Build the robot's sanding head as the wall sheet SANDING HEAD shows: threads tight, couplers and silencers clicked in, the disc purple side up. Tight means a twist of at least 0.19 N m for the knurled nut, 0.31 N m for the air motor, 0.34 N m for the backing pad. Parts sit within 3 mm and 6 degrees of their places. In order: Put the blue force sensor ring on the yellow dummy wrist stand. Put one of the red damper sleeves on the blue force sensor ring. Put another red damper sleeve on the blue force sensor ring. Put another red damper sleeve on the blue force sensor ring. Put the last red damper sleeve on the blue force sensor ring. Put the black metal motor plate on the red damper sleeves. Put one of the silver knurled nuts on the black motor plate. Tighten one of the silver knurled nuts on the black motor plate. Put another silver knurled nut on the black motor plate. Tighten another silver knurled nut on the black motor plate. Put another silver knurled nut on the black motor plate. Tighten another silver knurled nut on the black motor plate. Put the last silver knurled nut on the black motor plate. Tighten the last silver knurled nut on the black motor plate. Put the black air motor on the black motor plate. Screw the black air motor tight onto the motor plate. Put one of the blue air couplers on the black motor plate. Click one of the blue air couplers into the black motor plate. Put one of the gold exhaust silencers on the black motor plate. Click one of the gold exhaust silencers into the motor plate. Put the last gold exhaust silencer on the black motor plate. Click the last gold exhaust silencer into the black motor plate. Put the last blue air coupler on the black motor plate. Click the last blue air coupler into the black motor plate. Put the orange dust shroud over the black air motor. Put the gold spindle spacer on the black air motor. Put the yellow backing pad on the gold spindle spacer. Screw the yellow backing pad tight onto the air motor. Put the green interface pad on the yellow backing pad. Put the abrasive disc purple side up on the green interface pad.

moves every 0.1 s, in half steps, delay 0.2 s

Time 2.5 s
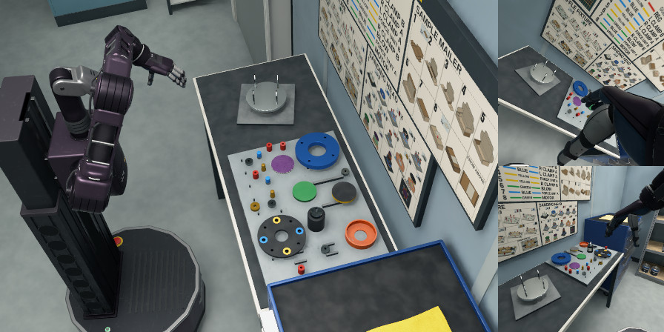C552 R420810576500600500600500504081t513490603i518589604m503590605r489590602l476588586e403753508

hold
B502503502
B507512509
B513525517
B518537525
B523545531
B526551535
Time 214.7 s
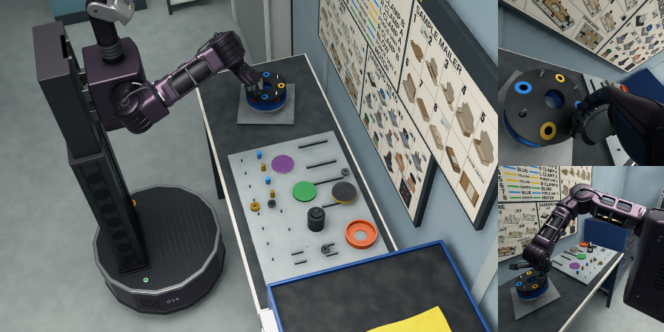C552 R481867620500600501580500440017t511523604i520554605m505553604r492535547l482535543e464783581

hold
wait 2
Rt503511497i499496499m500497499
Rt500501500i500501500m500499500
Rt500498500i500502500m500502500
Rt500497500i500504500m500504500
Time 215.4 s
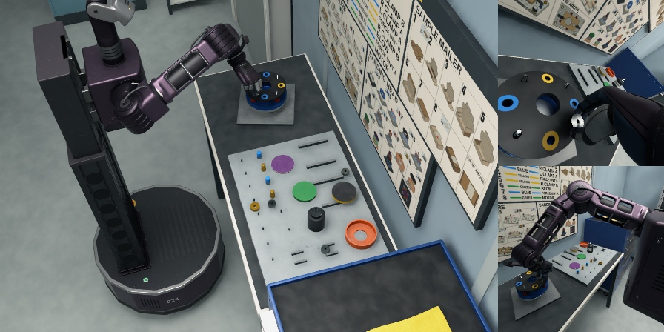C552 R481867620500600500569500427019t511522605i520554605m505553605r492535547l482535543e462783584

Rt501494499i500507500m500509500r500500501l500500501
R498500500t502495499i500506500r500499505l500498504
Rt502497500i500504500r500500504l500499503
R498500502500502500500t501500500r500499503l501498503
R498500500500492500500r500500502l500499504
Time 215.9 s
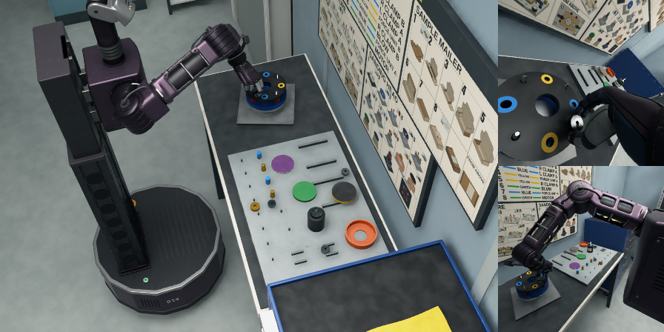C552 R481867620500600501569500428033t512515604i520561605m505561605r492534550l482534545e462782583

R498500500500474500500e514502481
R498500500500448500500r500500502e527506462
R498500500500426500500e539514443
R498500500500412500500r500500502e544516429
R498500502500408500500e536506431
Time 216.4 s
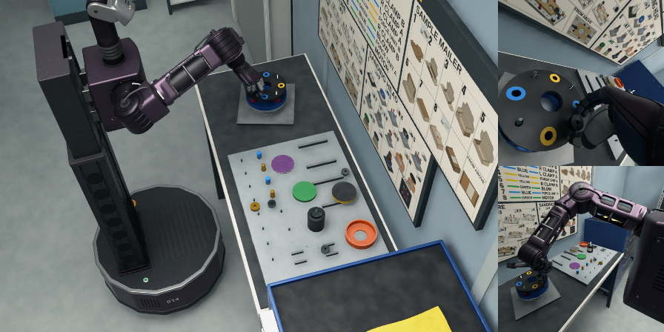C552 R481867620500600500588500453034t512516604i520562605m505562605r492534554l482533549e466784577

R498500502500408500500e526496434
R498500502500408500500e524498428
R498498502500406500500e531520410
R498498500502408500500e530536404
R500500500502408500500e519524413
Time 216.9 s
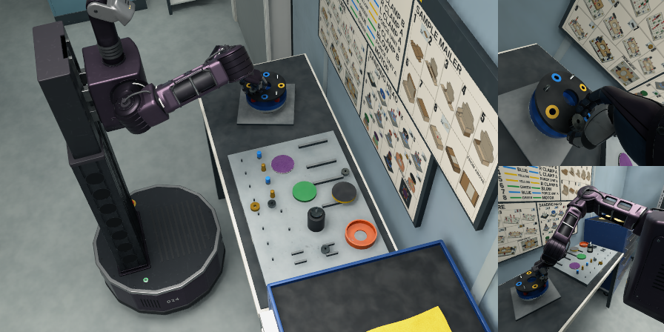C552 R481867621500600499595500532034t512516604i520562605m505562605r492534555l482533550e474786558

R500500500500408500500
R500498502500406500500
R496500502500406502500e493468483
R498500502500420502500e489460507
R500498504502446502500
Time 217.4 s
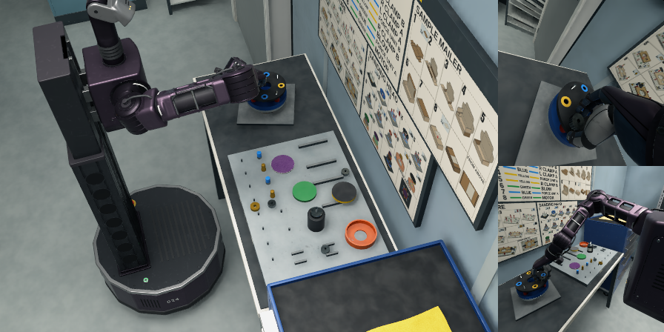C552 R481867621500600499541501591034t512516604i520562605m505562605r492534555l482533550e476785544

R501496506502468500500e490476523
R502496504502476498500e512534473
R500498500500486500500e518552457
R500500496
R498500500500498500500
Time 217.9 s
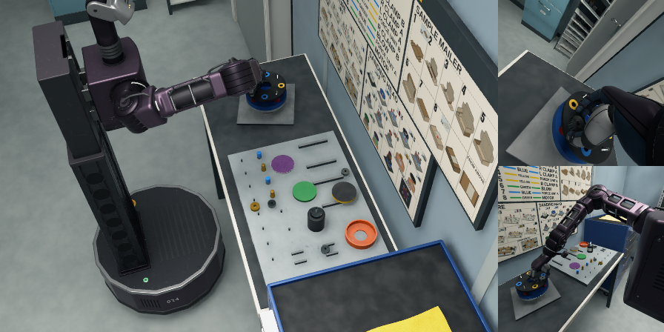C552 R481867621500600500510500599034t512516604i520562605m505562605r492534555l482533550e476785543

hold
hold
hold
Rt500504500i500496500m500496500
hold
Rt500504500i500496500m500496500
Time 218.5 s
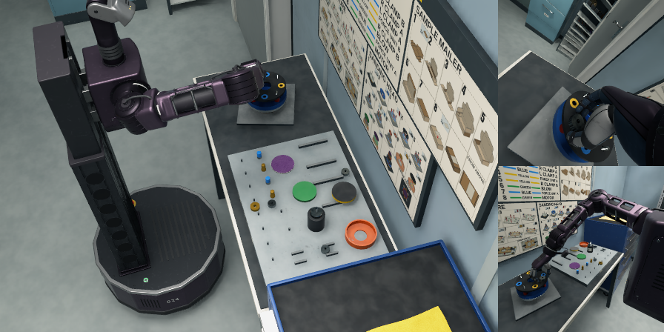C552 R481867621500600500509500600032t512517604i520561605m505561605r492534555l482533550e476786542

Rt500504500i500496500m500496500
Ri500496500m500496500
Rt500503500i500496500m500496500
Rt500499500i500495500m500496500
Rt500504499i500498499m500499499
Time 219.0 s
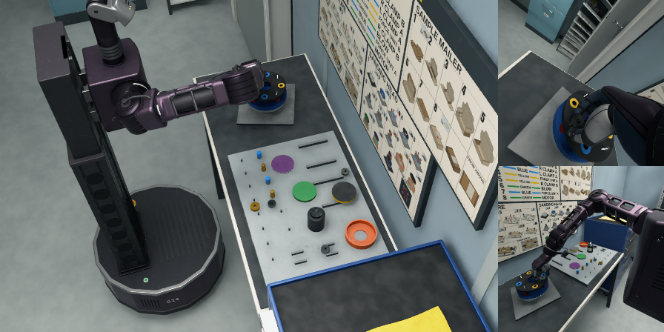C552 R481867621500600500509500600021t512520604i520554606m505554605r492534555l482533550e476786542

Rt501513497i499495498m500496498r500500498l501501499
Rt502521494i499492497m500493497l501501498
R498498500500510500500m500492497r500500498e502502496
R498500502498526500500t502520494i499490497m500490497r500500498l500500498e505514488
R496500502498546500500r500500498l500500498e507534483
R498500502500566500500m499490496r500500498e507544485
R500500502502578498500r500500498l500500498e508546499
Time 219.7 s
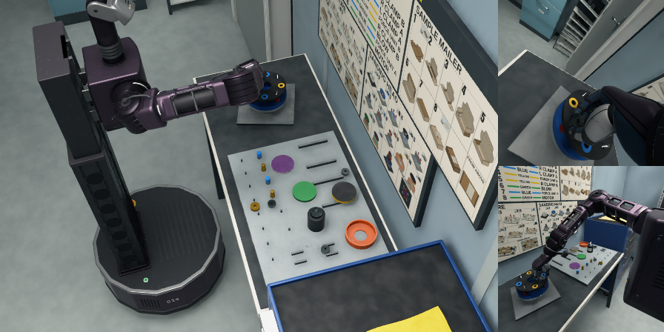C552 R481867621499600499521501598018t512524604i521554605m505554605r492534552l482533547e477789541

R500500502500582498500
R500500502500582500500r500500498l500501498
R500500500500582500500e498506552
R500500500500582500500e492486568
R500500500498582500500t504520493m500492497r500501498l500501499e483464583
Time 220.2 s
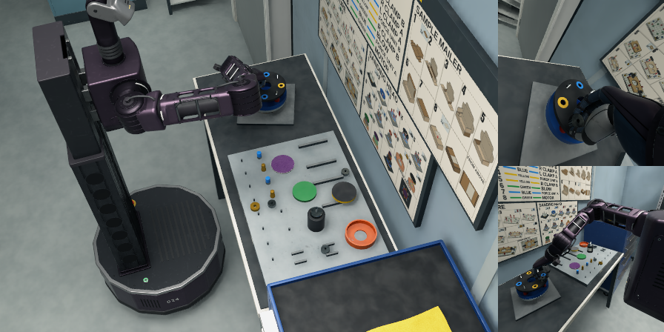C552 R481867621499600500578501563017t512524604i521553605m504553604r492534549l482534544e478797546

R500500500498582500500e472446594
R500500500498582500500e462438599
R500500500498582500500e465462585
R502500498498584500500e468484574
R502500498498584500500e464484569
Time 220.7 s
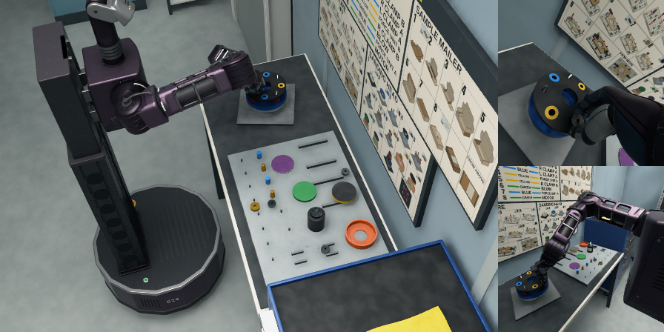C552 R481867620499600501600501497017t512524604i521553605m504553605r492535547l482535543e472786567

R502500498498582500500e458480571
R500498498498572500500e461482559
R500498498500558500500e468490544
R500500498500536500500e480494526
R502498498500516500500
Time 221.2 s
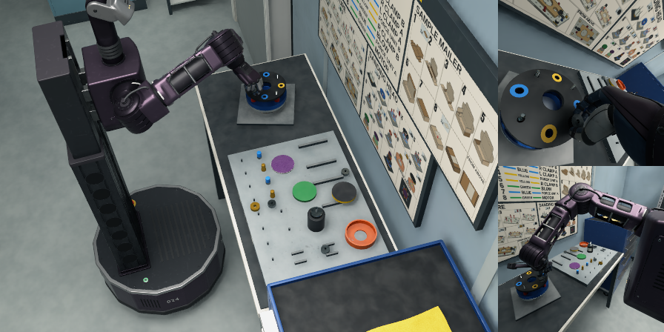C552 R481867620500600500579500439017t512523604i521553605m504552604r492535547l482535543e465783580

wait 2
Rt503515496i498493498m501495498r500501500
Rt501504499i499498499m500499499r500501500
Rt500499500i500501500m500501500r500499500
R500500498t500497500i500504500m499503500r500499500
Rt501496499i501506500m500506500
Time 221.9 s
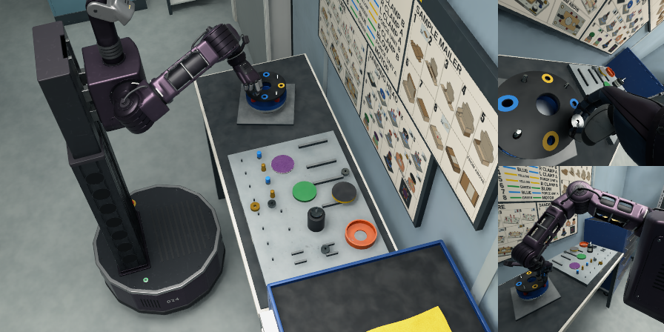C552 R481867620500600501569500427020t512521605i520553605m504553604r492536547l482535543e462783584

Rt501495499i500508500m500509500r500499502l500500502
Rt501496500m501507501r500499505l500498504
Rt500498501l501497504
R498500500500496500500t500500501l500499504
R498500500500480500500t500501500r500500502l500500503e509502487
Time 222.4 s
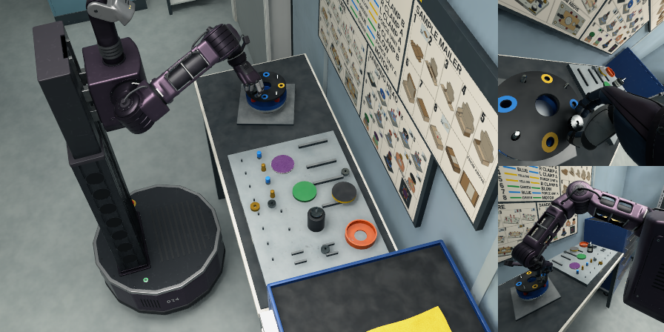C552 R481867620500600501569500427035t512515604i521562605m505562605r492534552l482533547e462783584

R498498500500460500500e520504472
R498500500500436500500r500500502e532508452
R500500500500418500500r500500502e541516435
R500500502500410500500e538512429
R498498502502408500500
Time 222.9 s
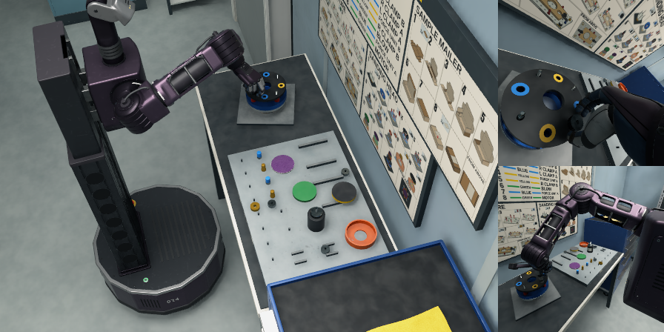C552 R481867620500600500592500462034t512516604i521562605m505562605r492534554l482533549e468784575

R496498502500408500500e524494430
R496498502500408500500e529510420
R498500502500408500500e534536404
R500500502502406500500e526530408
R500500500502406500500
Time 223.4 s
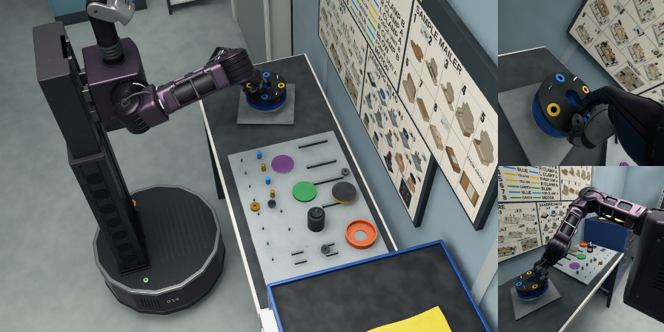C552 R481867621500600499591501541034t512516604i521562605m505562605r492534555l482533550e475787555

R498500502500408500500
R498500502500412502500e497484468
R498500502500416502500e496484482
R500498502502430502500e494480498
R500498502502446500500e496486506
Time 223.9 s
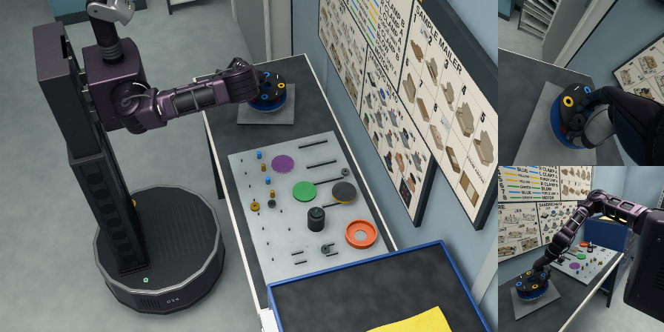C552 R481867621500600499541501591034t512516604i521562605m505562605r492534555l482533550e476786544

R500498504502468500500e500496504
hold
hold
hold
hold
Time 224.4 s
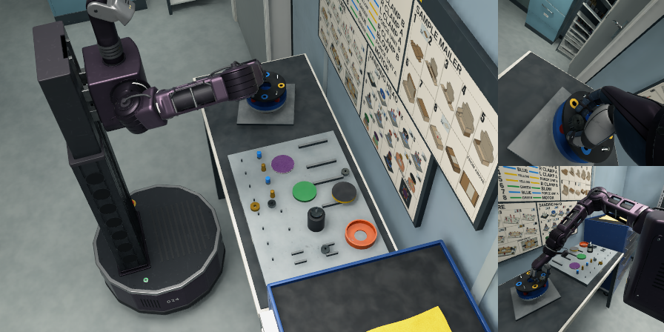C552 R481867621499600500509500600034t512516604i521562605m505562605r492534555l482533550e476784544

Rt500505500i499496501m500495500
hold
Ri500495500m500494500
Rt500504500i500494500m500494500
Rt500504500i500494500m500494500
Rt500504500i500494500m500494500
R498498500500506498500t500503499i500498499m500498499e500498500
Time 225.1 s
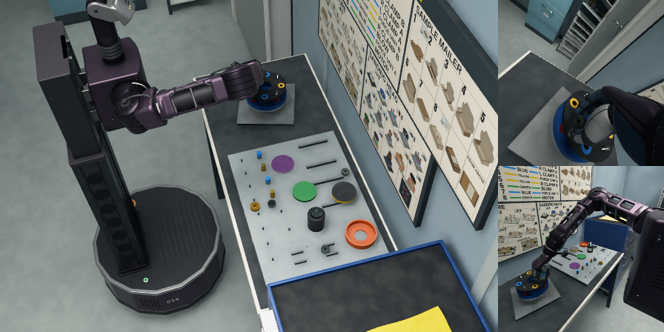C552 R481867621499600500510500600022t513521604i520556606m505555606r492534555l482533550e476784544

R498500500498520500500t501511497i499495498m500495497r500500499l500500499e503510490
R498500500498538500500t502519494i498491497m500491495r500500497l500500498e508532479
R498500500500560500500t503520493i498489496m500489495l501500498e512550477
R500498500502576498500t503520493i498488496r500500498l501501498
R500498500502582498500t503519494r500500498l501501498
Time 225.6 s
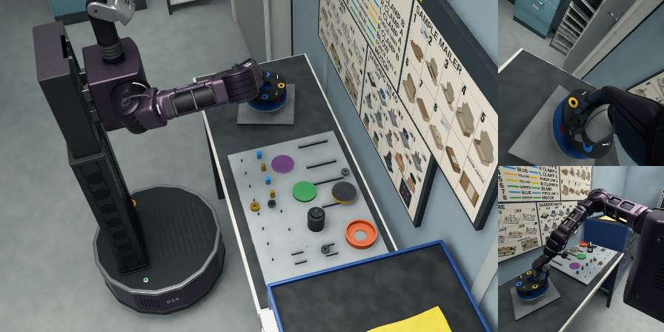C552 R481867621499600499528501596018t512523604i520554605m505554605r492534553l482533548e477789541

R500498502500582498500r500500498l500500498
R500498502500582500500r499500498l500500498e498510550
R498498500500582500500e495496562
R498498500498582500500t503521493i499490497r500500498l500500498e488482573
R498500500498582500500e479460589
